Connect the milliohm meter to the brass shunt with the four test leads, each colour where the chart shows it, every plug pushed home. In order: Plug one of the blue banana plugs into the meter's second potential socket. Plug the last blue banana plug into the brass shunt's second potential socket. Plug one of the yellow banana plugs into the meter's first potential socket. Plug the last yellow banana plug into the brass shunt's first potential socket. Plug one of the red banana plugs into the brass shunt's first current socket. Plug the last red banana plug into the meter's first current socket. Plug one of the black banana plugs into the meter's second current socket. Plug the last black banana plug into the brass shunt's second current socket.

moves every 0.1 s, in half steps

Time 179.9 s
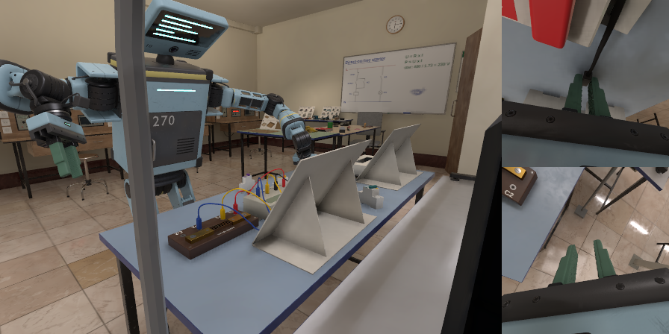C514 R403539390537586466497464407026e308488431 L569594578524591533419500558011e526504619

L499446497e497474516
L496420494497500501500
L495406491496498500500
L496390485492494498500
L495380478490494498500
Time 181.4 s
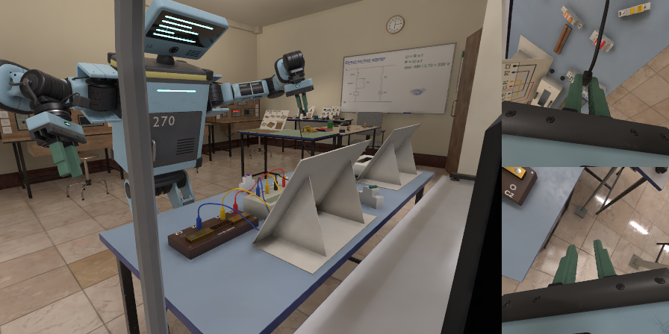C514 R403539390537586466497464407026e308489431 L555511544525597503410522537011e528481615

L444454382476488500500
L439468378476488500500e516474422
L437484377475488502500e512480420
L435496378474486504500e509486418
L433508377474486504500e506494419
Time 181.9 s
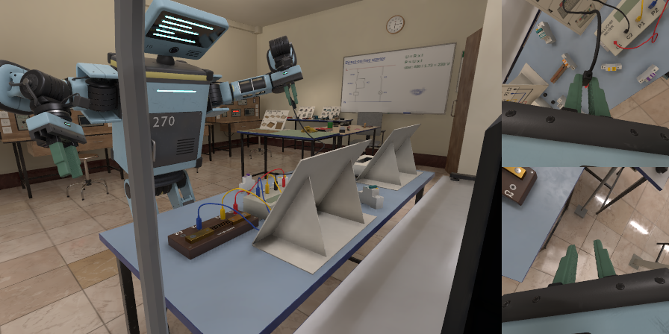C514 R403539390537586466497464407026e308489431 L539503512525596485406528521011e533475593

L433514377474488504500e501498415
L434518380474488504500e499504416
L433522382474488504500e494506416
L432526385474488504500
L429526386473488505500
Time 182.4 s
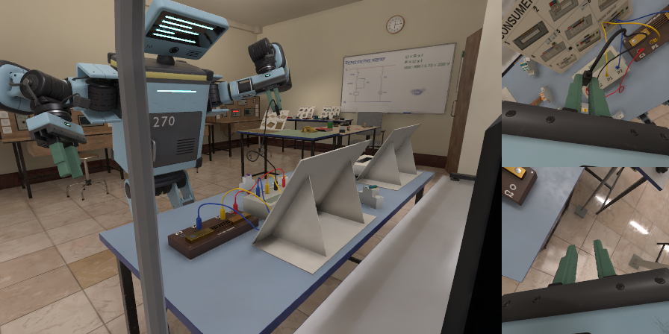C514 R403538390537586466497464407026e308489431 L520508479525591466404527503011e531476569

L426532387473488505500
L423536390473488505500
L418540395475490506500e468524415
L415546402475490506500e463526417
L414552410477490507500e460536420
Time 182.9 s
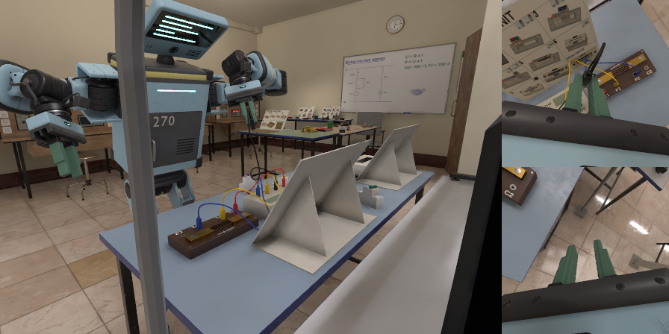C514 R403538390537586465497464407026e308488431 L499518451524583449403520487011e524482545

L412558418477492507500e457546425
L409564425478492505500e453550430
L405570433480492506500e447554432
L406580442481494507500e442560438
L408584447481494507500e439564446
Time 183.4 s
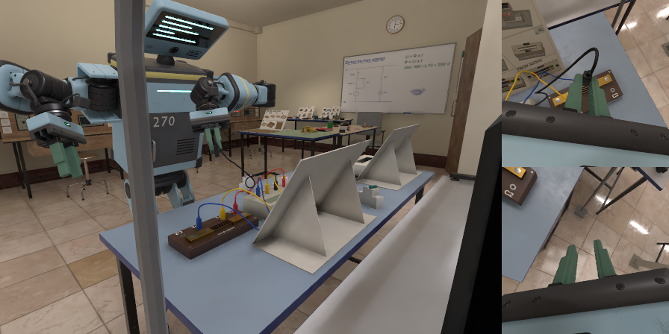C514 R403539390537586466497464407026e308489431 L474536431523574437403510476011e510496526

L416592453482494505500e438570454
L424604459484494506500e438576463
L441604466485496504500e443574476
L455604473488498503500e449570486
L472594480492498503500
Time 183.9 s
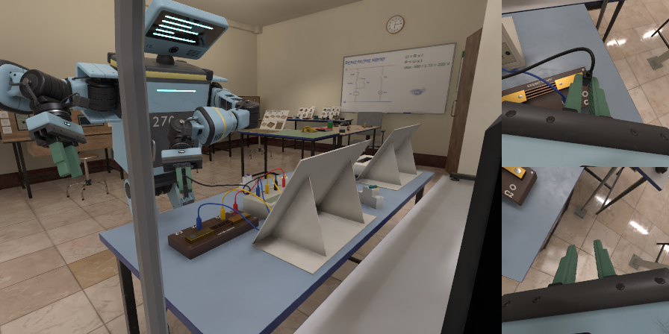C514 R403538390537586466497464407026e308488431 L455561421523566428404502471011e494514517

L485580489495498502500
L494560493
L497550497
L499538497
L499530497e491510500
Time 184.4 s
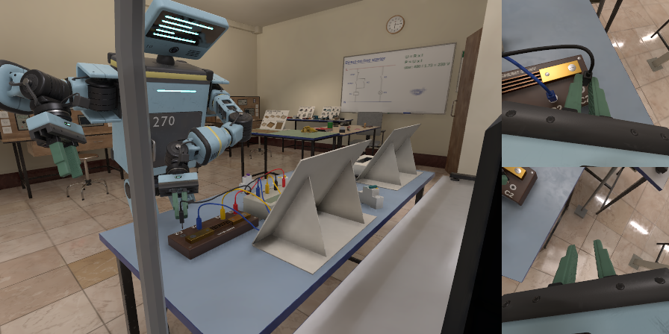C514 R403538390537586466497464407026e308489431 L453577419523564427405500470011e488524517

L501516498
hold
hold
hold
hold
L499504502
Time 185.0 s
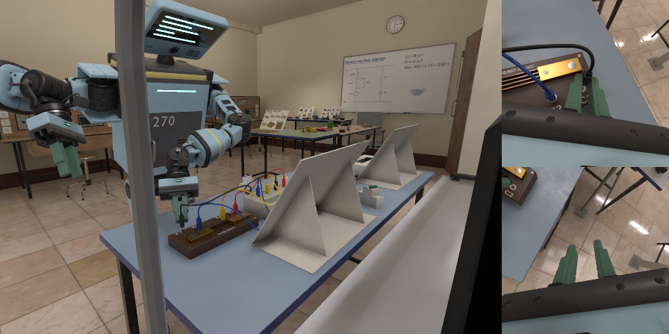C514 R403539390537586466497464407026e308489431 L453579418523564427405500470011e487524517

L501508503
L502510501
L500510500
L498512499
L500512500
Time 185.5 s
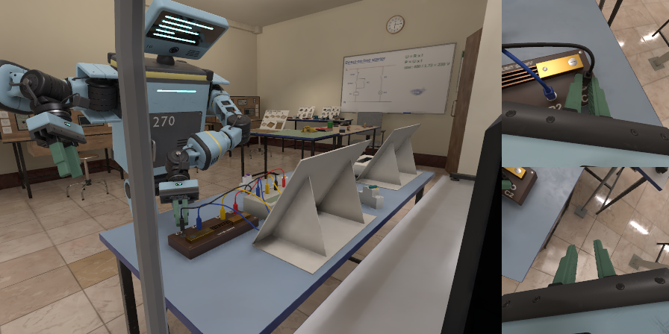C514 R403539390537586466497464407026e308489431 L453582419523564427405500470011e486526517

L500510500
L502512501
L502512501
L502514501
L502516501
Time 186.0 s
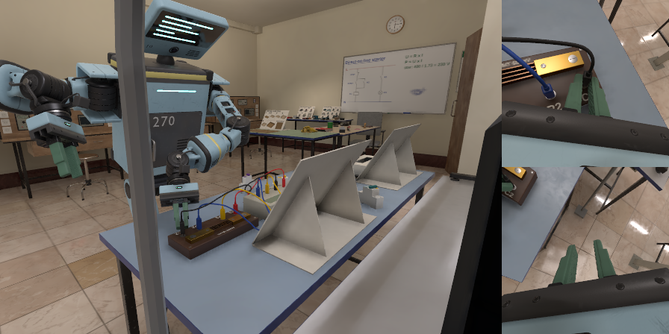C514 R403539390537586466497464407026e308489431 L453584419523564427405500470011e486528518

L502516501
L502518501
L503520499
L503520499
hold
hold
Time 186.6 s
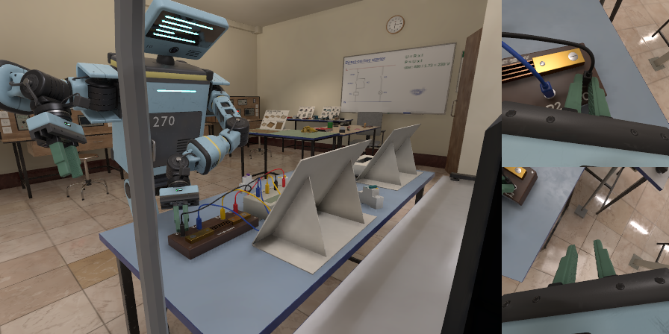C514 R402539390537586466497464407026e308489431 L453586419523563426405500470011e485529518

L502506501502500501515
L502502501
L501496498
Le500488496
hold
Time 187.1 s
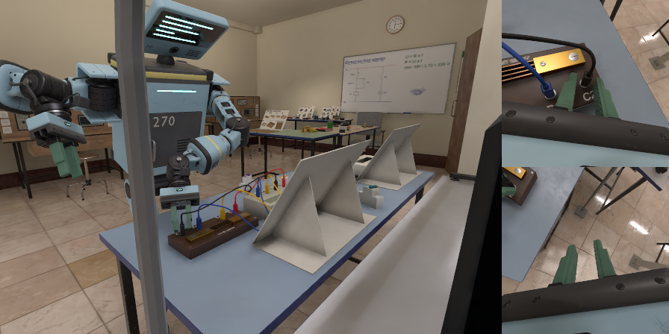C514 R403538390537586466497464407026e308489431 L453586419523564427405500470026e485528518

hold
hold
hold
L497490516
L493478534
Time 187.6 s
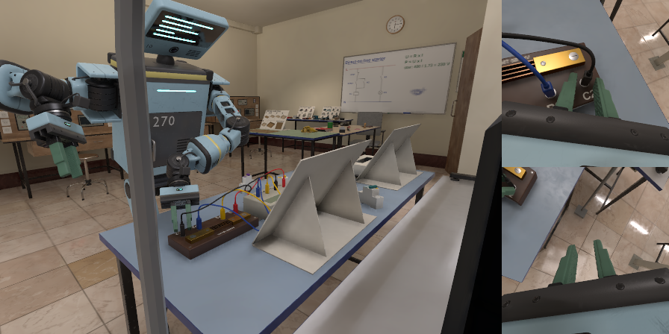C514 R403539390537586466497464407026e308489431 L452585420523564427405500470026e486528518

L495452548502500501500
L498430558505496502500e551468514
L505412571517488512500e552454511
L510408579529478522500e546452510
L516404584540466529500e534452507
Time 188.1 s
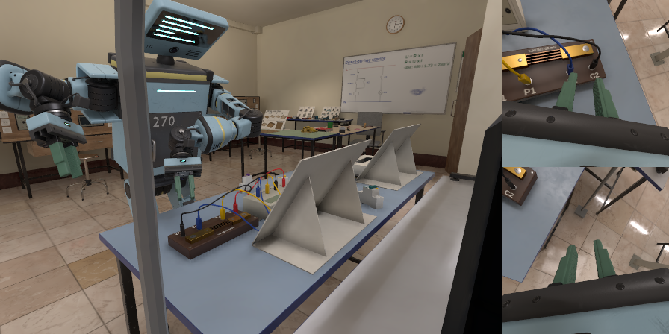C514 R403538390537586466497464407026e308489431 L453566437522574436408495462026e499519522

L519410588544460529500e523458502
L520416591544460524500e517464501
L521424589541464521500e519456502
L520436577533470515500e524438505
L517452563524478509500e526430505
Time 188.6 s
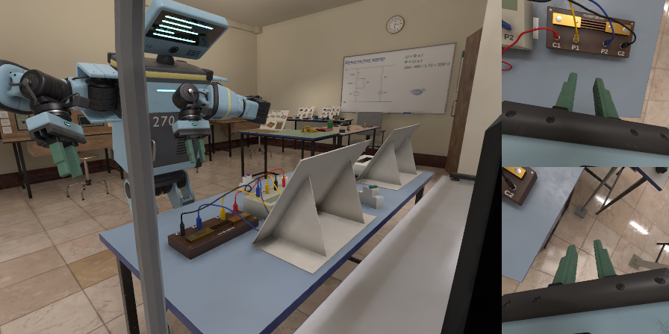C514 R403538390537586466497464407026e308488431 L458545460519594473426496433026e505507523

L512466547515486505500e521438507
L507476532510490502500e516450507
L503486517e506470505
Le502490501
hold
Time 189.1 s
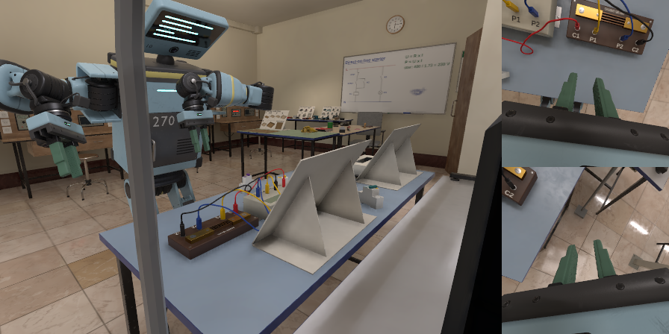C514 R403538390537586466497464407026e308488431 L460539467519596482431500427026e509496525

hold
L500498500
hold
hold
hold
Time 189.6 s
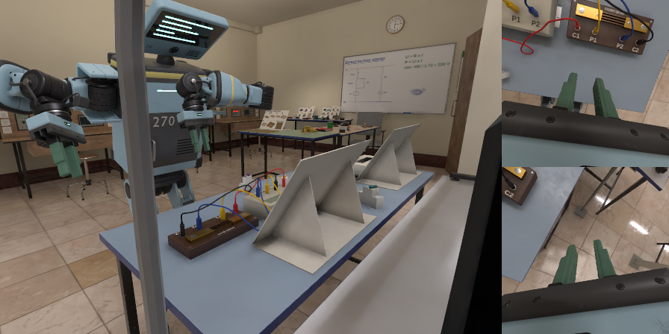C514 R403538390537586466497464407026e308489431 L460539467519597482431500427026e509496525

hold
hold
hold
hold
hold
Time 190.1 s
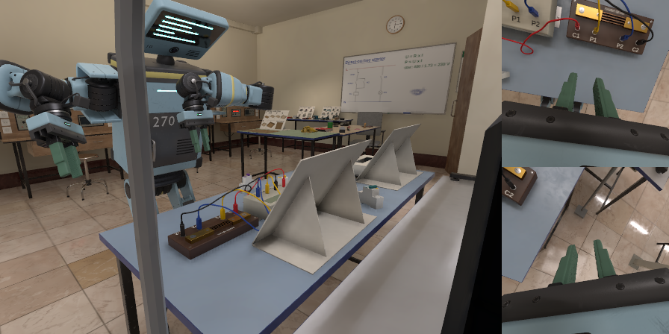C514 R403539390537586466497464407026e308489431 L460539467519597482431500427026e509496525

done
